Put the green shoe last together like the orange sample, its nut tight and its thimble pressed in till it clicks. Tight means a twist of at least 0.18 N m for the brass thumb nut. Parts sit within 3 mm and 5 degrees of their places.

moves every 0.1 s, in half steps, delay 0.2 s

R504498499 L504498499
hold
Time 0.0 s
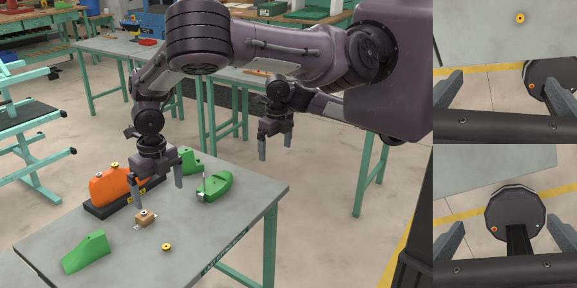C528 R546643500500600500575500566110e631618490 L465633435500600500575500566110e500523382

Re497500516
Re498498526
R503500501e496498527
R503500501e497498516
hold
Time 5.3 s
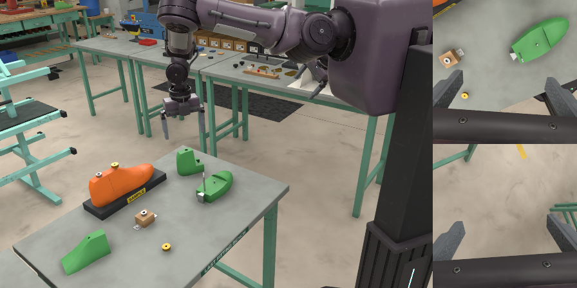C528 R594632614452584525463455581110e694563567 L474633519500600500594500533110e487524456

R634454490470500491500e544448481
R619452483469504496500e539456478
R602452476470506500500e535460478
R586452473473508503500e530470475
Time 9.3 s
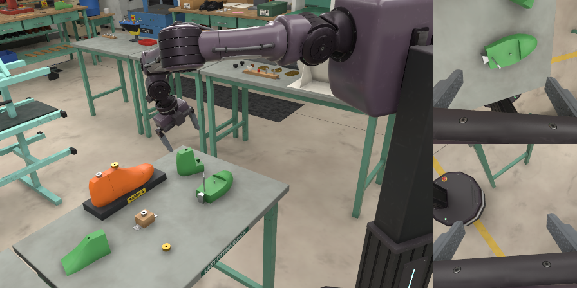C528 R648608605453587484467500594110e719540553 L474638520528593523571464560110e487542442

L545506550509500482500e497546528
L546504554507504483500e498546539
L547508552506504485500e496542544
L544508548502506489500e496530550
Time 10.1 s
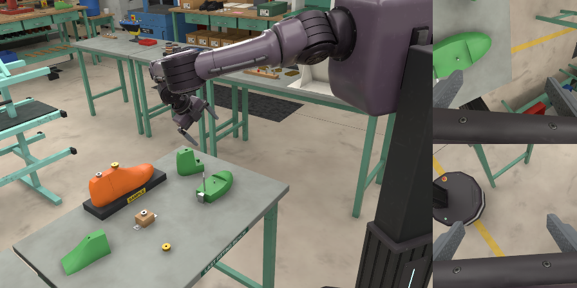C528 R648608605453587484467500594110e719540553 L492642542550582527563444555110e485559456

L512504530492512507500e503496564
L503500528491512511500e504490566
L494494527493512515500e503482564
L488488525493512515500e506472561
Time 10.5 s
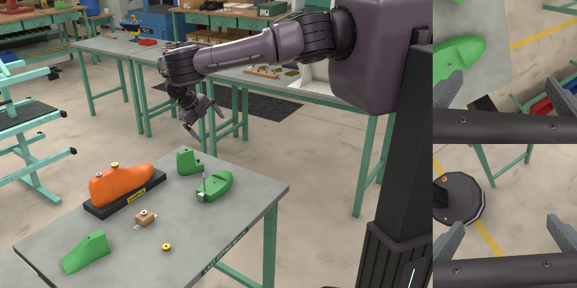C528 R648608605453587484467500594110e719540552 L495644549549585518569449551110e485559468

L479480524493512517500e508468561
L472474522494510519500e512462553
L466470518493508522500e513462551
L459466516493506523500e512464547
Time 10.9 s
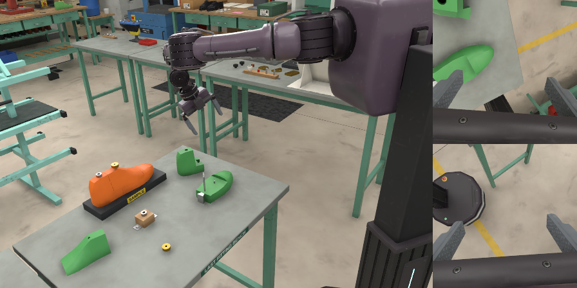C528 R648608606453587483467500594110e719540552 L492642555541591510578460547110e486554480

L457462517495506523500e512462542
R501498497 L456458513496504520500e512460536
L455454511496502520500e513462532
L456456509496502520500e515464531
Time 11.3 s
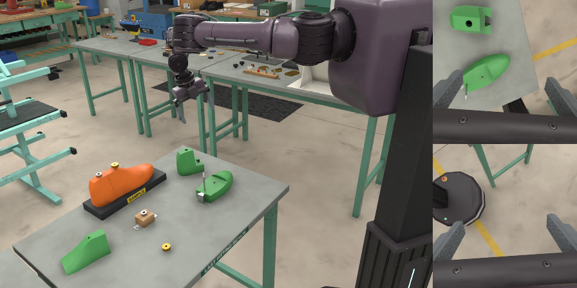C528 R648608605453587484467500594110e719541552 L484635559525597504586476544110e488545489

L460458505498500518500e516466528
L463458504499500515500e514470523
L467462503499500515500e513474519
L473466501498500513500
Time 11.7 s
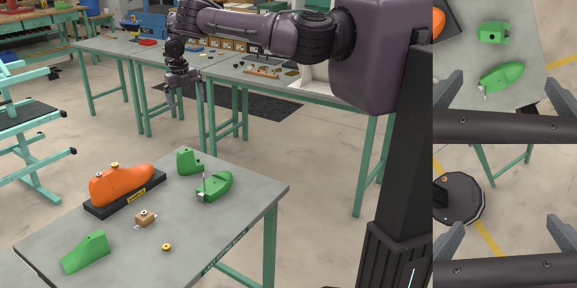C528 R648608606453587483467500594110e719540552 L473624562510599501589490544110e490536493

L478474499499500509500
L485480499498500507500
L491488499499500504500
L497494497
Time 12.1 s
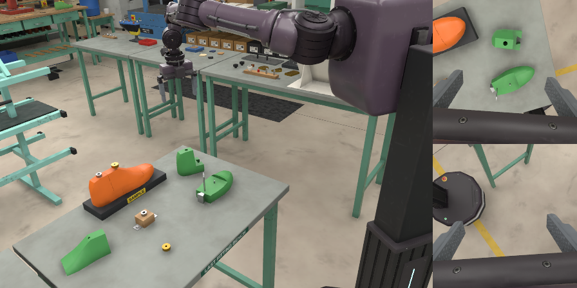C528 R648608606453587483467500594110e719540552 L467617563502600500590498544110e492532495

L501498496
hold
hold
hold
hold
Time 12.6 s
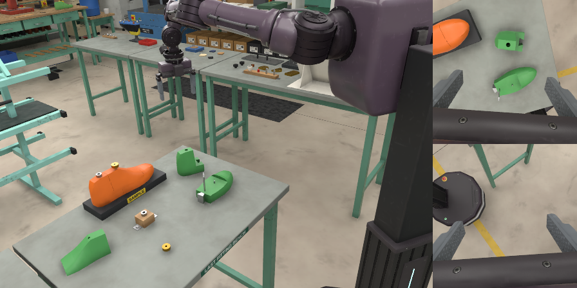C528 R648608606453587483467500594110e719540552 L466616563500600500590500544110e492531495

hold
L504498494
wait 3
R501500497
R501506497e494506506 L501506497e506504511
R501516497e494516506 L501516497e505514509
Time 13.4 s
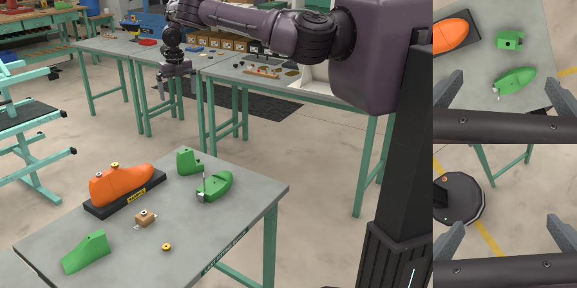C528 R648608605453587483467500594110e719540552 L466616563500600500590500544110e492531495

R499526498e494526506 L501524497e505528509
R499534498e494536506 L501534497e505540509
R501542497e494544506 L501542497e503546509
R501546497e494540506 L501548497e503544509
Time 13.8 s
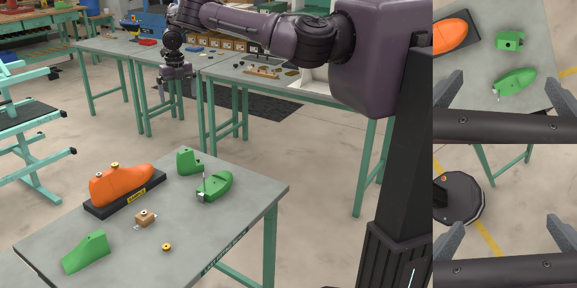C528 R648612606453587484467500594110e719543552 L466620563500600500590500544110e492534495

R501544497e494536506 L501544496e503542509
R499534496e494536506 L502534495e505538509
R501538496e494540506 L501536497e505542509
R501540496e494542506 L501540497e506544511
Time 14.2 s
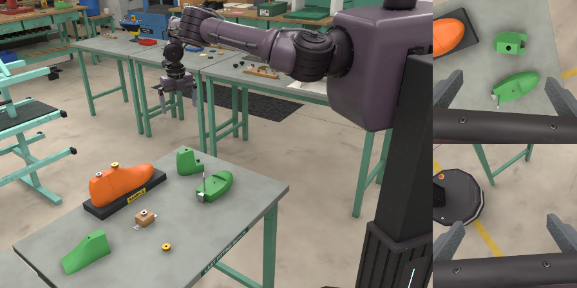C528 R648622606453587483467500594110e719552552 L466630563500600500590500544110e492543495

R501540497e494542506 L501542496e503546509
R500534500e494536506 L501534497e503540508
R501532497e494534506 L501532497e505536509
R501536496e494538506 L501536497e505538509
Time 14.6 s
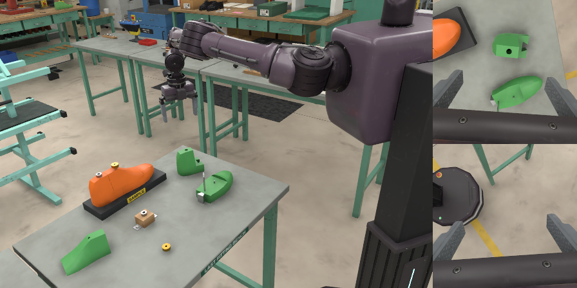C528 R648631605453587483467500594110e719562552 L466639563500600500590500544110e492552495

R501538497e494538506 L503536497e503540509
R501532497e494532506 L503532497e504536507
R499534498e494534506 L501534497e505538509
R499538498e494540506 L501538497e505542509
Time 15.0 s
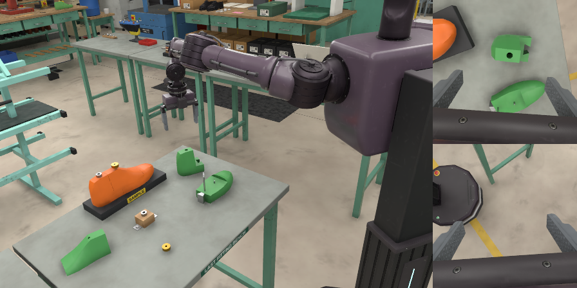C528 R648639605453587483467500594110e719570552 L466647563500600500590500544110e492560495

R501542497e494544506 L501542497e503546509
R501532497e496536506 L501534497e503538509
R501528497e496530506 L501528496e504532507
R499534498e494534506 L501532497e504538507
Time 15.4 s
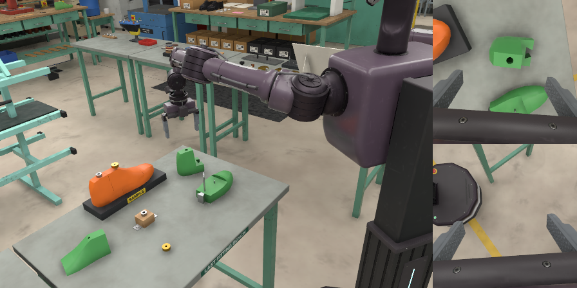C528 R648646606453587483467500594110e719578553 L466654563500600500590500544110e492569495

R501540496e494540506 L501538497e504542507
R501538497e496540506 L501538497e503542509
R501532497e496534506 L501532497e505536509
R501526497e495534504 L501526497e504534507
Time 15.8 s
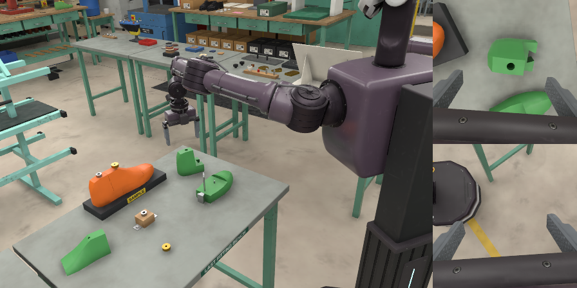C528 R648654605453587483467500594110e719586552 L466662563500600500590500544110e492577495

R499518498e494530506 L501518497e504530507
R499510498
L501502497
hold
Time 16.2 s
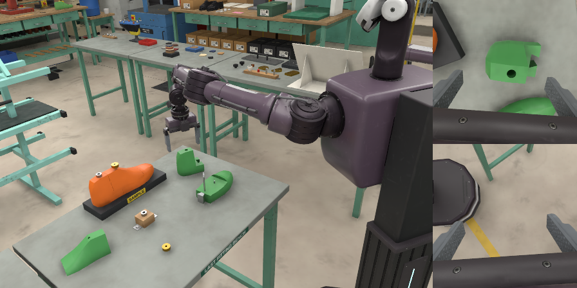C528 R648661605453587483467500594110e719594552 L466669563500600500590500544110e492584495

R501500497
hold
L501500497501500502480
L501506497
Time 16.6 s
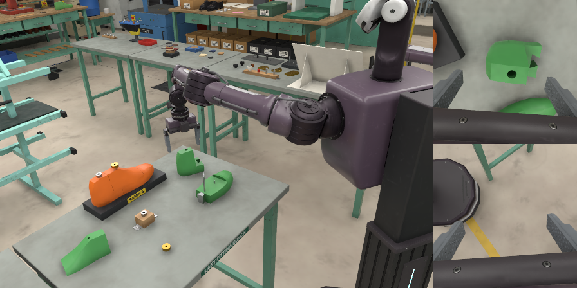C528 R648662606453587483467500594110e719594553 L466670563500600500590500544110e492584495

L499516498500498500500
L499526496
L499526498
L499526498
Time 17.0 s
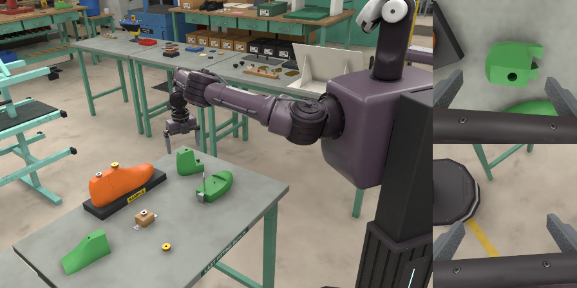C528 R648662605453587483467500594110e719594553 L466673563500600500589500545110e492585495

L501526497
L501526497
L501524497
L501524497
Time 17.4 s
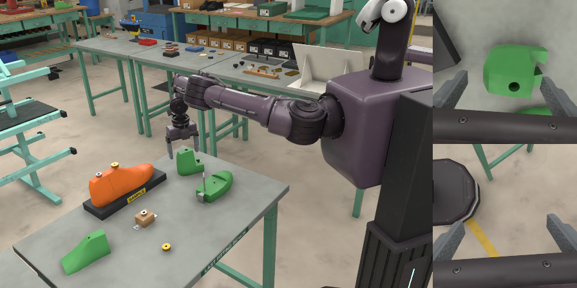C528 R648662606453587483467500594110e719594553 L466679563500600500589500545091e492588496

L501526497
L501526497
L501526497
L501522497
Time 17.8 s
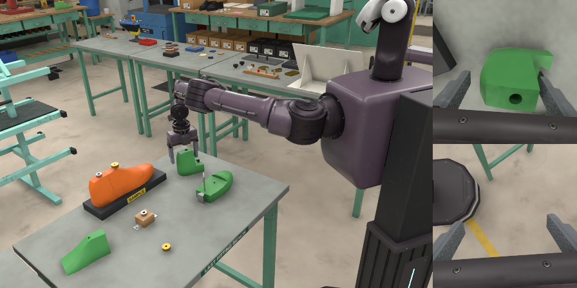C528 R648662606453587483467500594110e719594553 L466685563500600500589500545090e492591497

L501516497
L501508497
L501502497
hold
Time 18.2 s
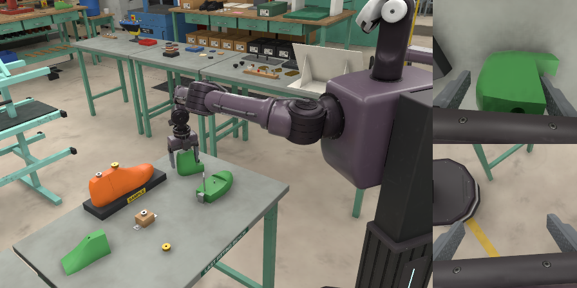C528 R648662606453587483467500594110e719594553 L466689563500600500589500545090e492593498

hold
L501498497501500502460
hold
hold
hold
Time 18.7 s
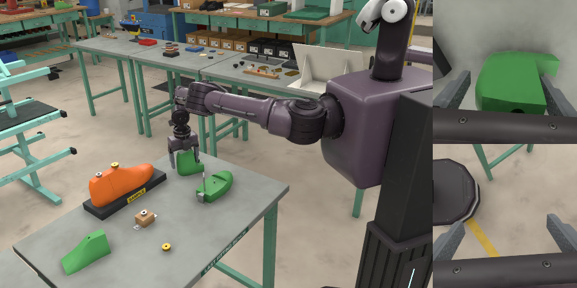C528 R648662606453587483467500594110e719594553 L466690563499600500589501545090e492593498

hold
hold
hold
hold
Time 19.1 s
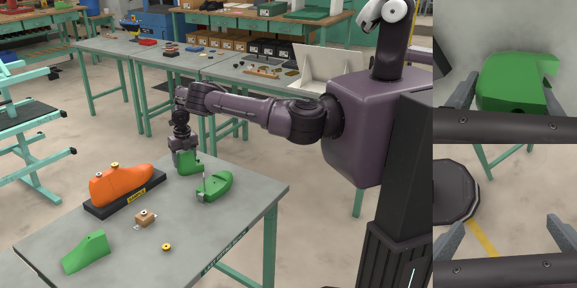C528 R648662606453587483467500594110e719594553 L466689563499600500589501545068e492593497

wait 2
L501476497
L501448497
L501412497e503462497
L502392495e507450496
L503404497
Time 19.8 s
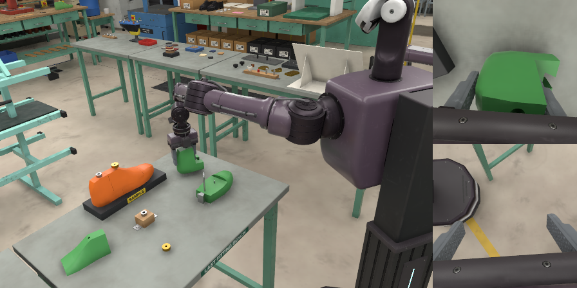C528 R648662606453587483467500594110e719594553 L466687563499600500589501545068e492591496

L503432497
L501466497
L500488500
hold
